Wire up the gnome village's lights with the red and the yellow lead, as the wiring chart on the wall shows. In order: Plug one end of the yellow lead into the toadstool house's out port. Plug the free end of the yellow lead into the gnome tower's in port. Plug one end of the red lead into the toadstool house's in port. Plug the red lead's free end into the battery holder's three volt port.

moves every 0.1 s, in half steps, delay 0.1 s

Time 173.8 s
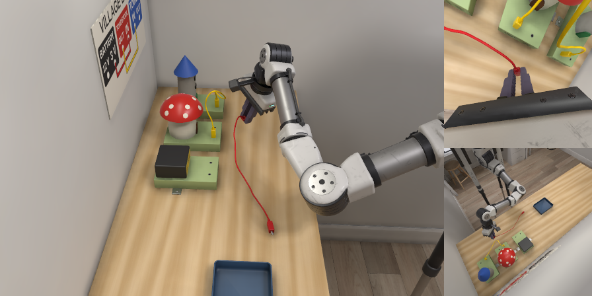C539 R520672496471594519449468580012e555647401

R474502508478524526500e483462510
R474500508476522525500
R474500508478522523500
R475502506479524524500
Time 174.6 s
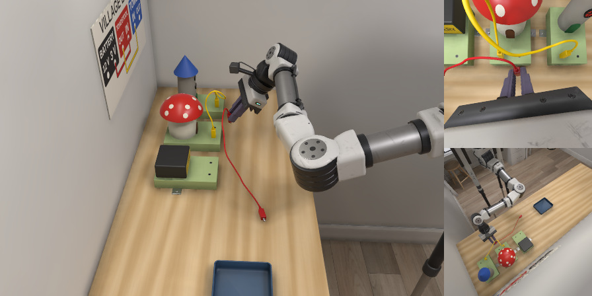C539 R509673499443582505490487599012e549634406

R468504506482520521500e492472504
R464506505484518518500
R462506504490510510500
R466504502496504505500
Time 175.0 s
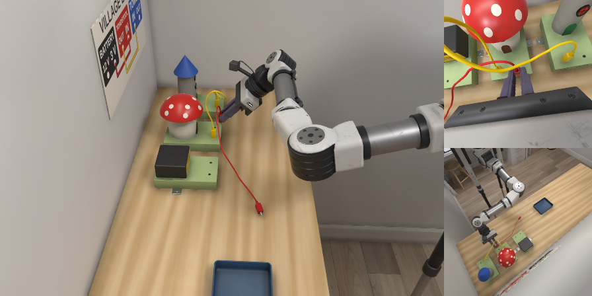C539 R502674500432574504505500600012e548629408

R479502502
hold
hold
R500500500
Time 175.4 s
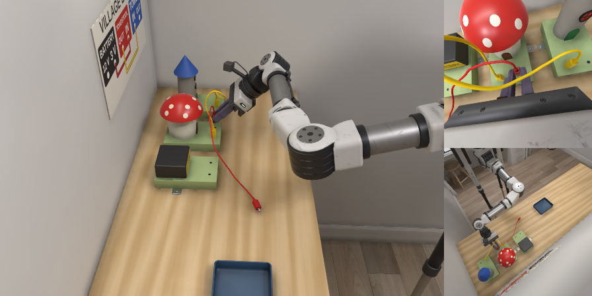C539 R498674501432573504505500600012e548628409

hold
hold
hold
hold
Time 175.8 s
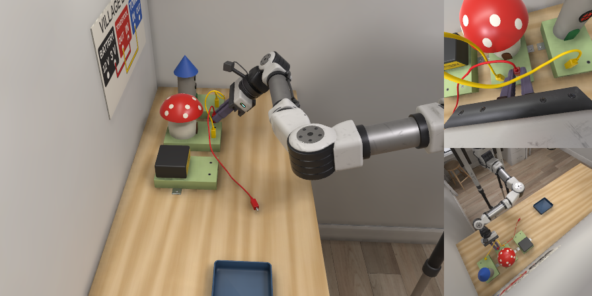C539 R498674501432573504505500600012e548629409

hold
R500508500
R499516502
R497518500
R498516499
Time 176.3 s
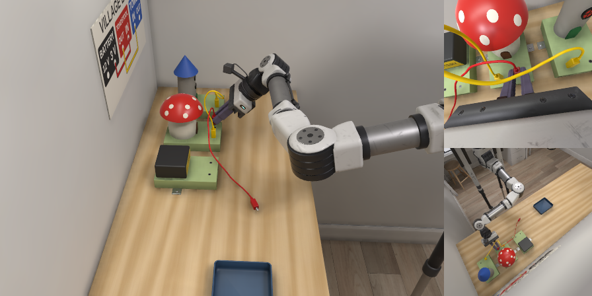C539 R498676501432573504505500600012e548629409

R500516500
R500522500e501504498
R500530500
R498536499
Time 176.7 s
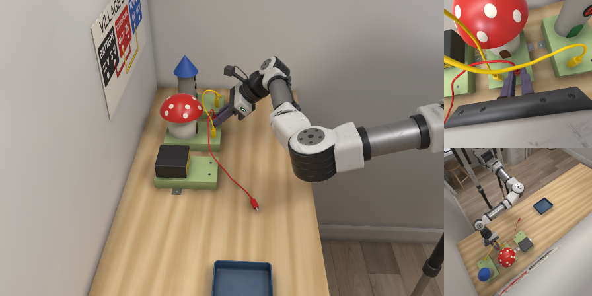C539 R498677501430572504505500600012e548630409

hold
hold
R497510500
R497500500
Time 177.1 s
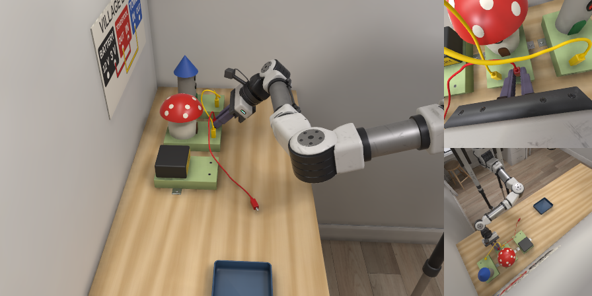C539 R498679501431572504505500600012e548631409

R497498500
hold
hold
R497498500500500500518
hold
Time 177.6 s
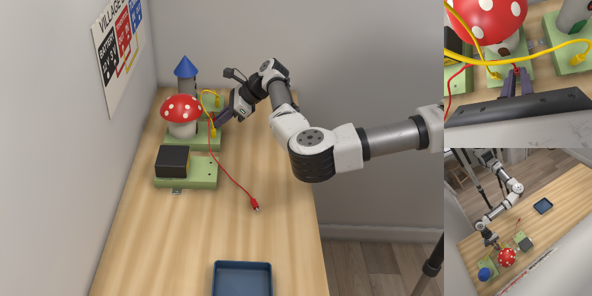C539 R498679501432573503505500600012e548631409

hold
hold
hold
hold
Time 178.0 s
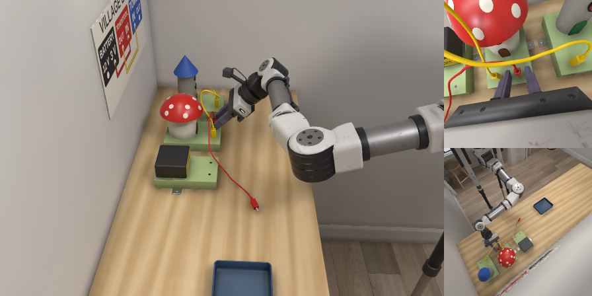C539 R498679501432573503505500600030e548631409

R508490499498502499500
R521472498498504496500
R530460497493508490500e494470495
R535460494486514482500
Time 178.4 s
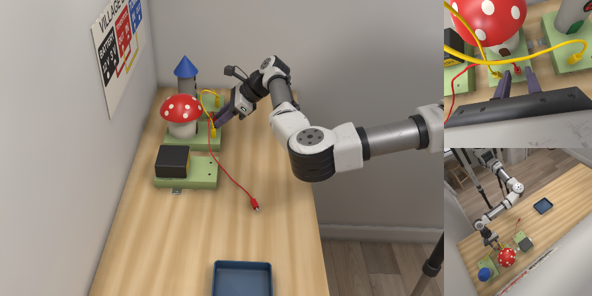C539 R500676501433574504507501600030e548630408

R536462489481518476500
R535466484480520473500
R532468477480520473516
R530472467479518472500
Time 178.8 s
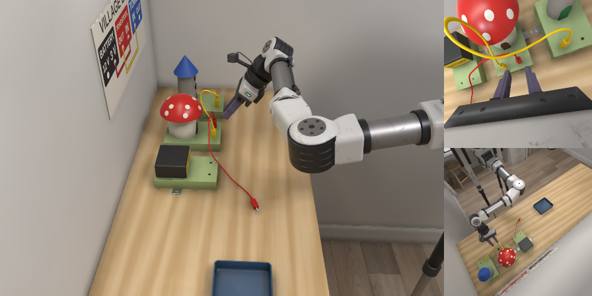C539 R507668498446584501519511598030e547623408

R527480460479518472500
R522486454480520473500e499474482
R517494450480520473500
R514498448480518473500
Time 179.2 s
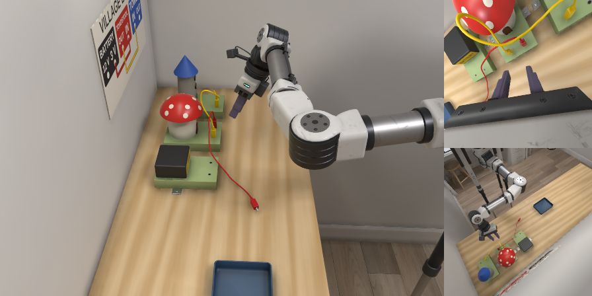C539 R513664490463593495536519591041e546617404

R513502447479518472500e502480481
R508504446479520472500e500460483
R508504446480520473500e500452487
R508506446480518473500
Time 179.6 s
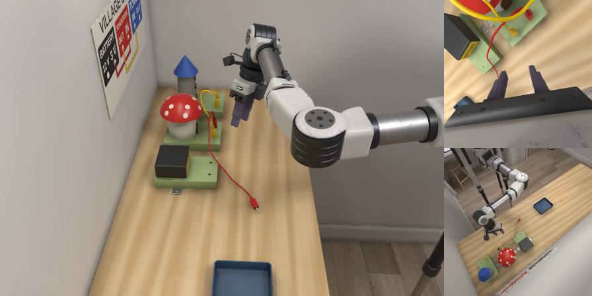C539 R515664479481597484552524582046e546612400

R508506446480518473500
R508508446480520473500
R507510448480520473500
R507512448479520472500
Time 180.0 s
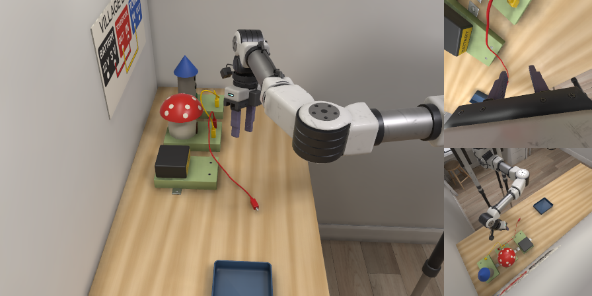C539 R517665468497596472568522570046e547609398

R507512448479520472500e504390518
R507514448479520474500e506372522
R505508444481516476500e505422524
R507518448480518473500e502474521
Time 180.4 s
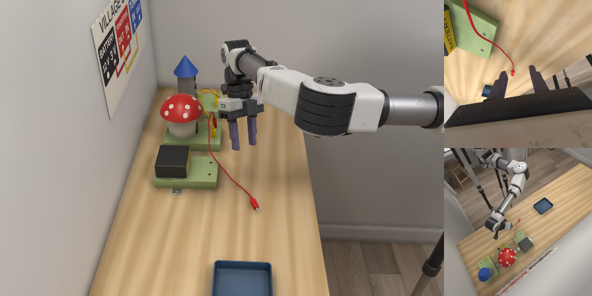C539 R518667456510590457581517556046e547594401

R503518450480520473500e500486520
R505516451480520473500e497498520
R505518454481518476500e498498523
R504518455483516480500e498498519
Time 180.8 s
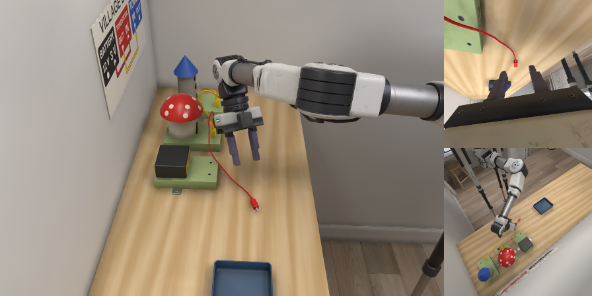C539 R519671446521580443590507543046e547591405

R501514468488510486500e500500510
R499506484495504494500
hold
hold
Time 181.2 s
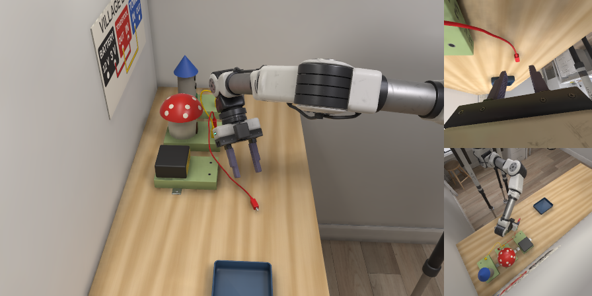C539 R519673439525572435593500536046e547591407

R506512489500502500484
R509526474500504500500
R513540462500506500500
R514546458500506500500
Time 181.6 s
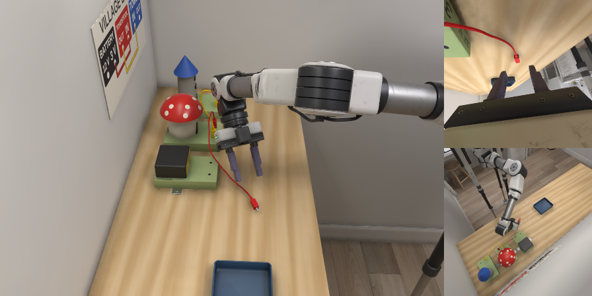C539 R520676436524572434594500534046e547592405

R513548462500504500500
R509544472502504501500e500514483
R506536482e499510494
R503526490
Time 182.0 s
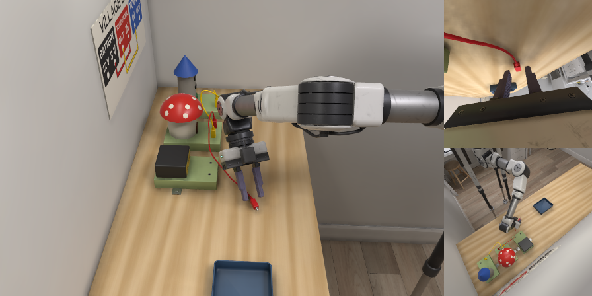C539 R523686429521572434595500531030e547595400

R502514497
hold
hold
R500504500
R499500504
